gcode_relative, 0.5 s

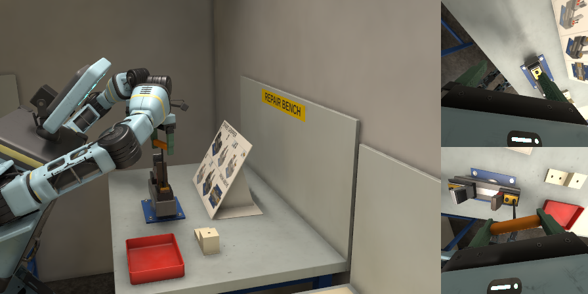R 476 65 1133, 0 1 -100, 55 -84 -1, 89. L 382 372 1126, 1 0 -100, 82 -57 0, 110. Base. Camera 560 -1385 1546, 7 96 -28, 100 -8 -2

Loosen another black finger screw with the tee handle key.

T1 G91 G1 X0.7 Y0.4 Z0.1 A-0.1 B-0.3 C23.7 S79.4
